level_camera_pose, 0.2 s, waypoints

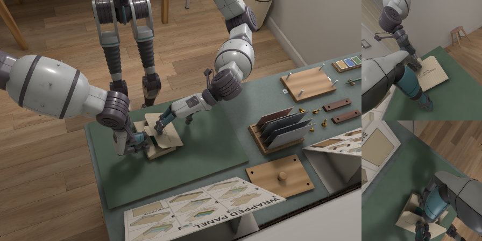R -56 881 399, 67 70 24, -64 71 -29, 0, tips 30 54 100, 26 60 154, 9 55 93. L 45 874 488, -26 95 -14, 85 30 42, 113, tips 22 9 153, 30 -125 155, 5 -124 154. Base. Camera 940, 7 86 50, 100 -8 0
R486720350567570524436571471000t500500500i500500500m500500500 L511719372474595486585530542113t500500500i500500500m500500500 B500500500

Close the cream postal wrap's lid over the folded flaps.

R485721349567570525436571471000t500501500i497517503 L507720371472595486586532541114m501498500
